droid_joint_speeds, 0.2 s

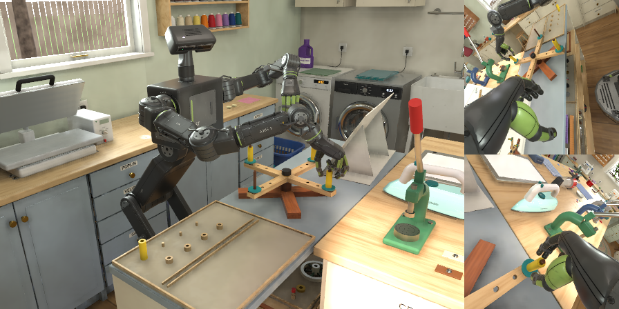R joints 81 17 -60 60 63 -72 12, 667 -73 134, -3 5 -100, 90 43 0, 35, tips 15 22 124, 23 72 125, 7 72 125, -10 40 66, -22 40 59. L joints 102 91 -76 125 121 -78 -24, 317 290 205, -1 0 -100, -46 89 0, 72, tips 15 -3 124, 21 -90 125, 4 -90 126, -12 -91 121, -28 -93 108. Torso joints 402. Base. Camera 1088 -1209 663, -54 76 -36, 82 57 -2

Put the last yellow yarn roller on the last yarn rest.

[0.05, -0.02, 0.02, -0.02, 0.02, -0.05, 0.00, 0.64, 0.000, 0.000, 0.000, 0.000, 0.000, 0.000, 0.000, 0.000, 0.000, 0.000, 0.000, 0.000, 0.000, 0.000, 0.000, 0.00, 0.00, 0.00, 0.00, 0.00, 0.00, 0.00, 0.25, 0.000, 0.000, 0.000, 0.000, 0.000, 0.000, 0.000, 0.000, 0.000, 0.000, 0.000, 0.000, 0.000, 0.000, 0.000, 0.000, 0.000, 0.000, 0.00]
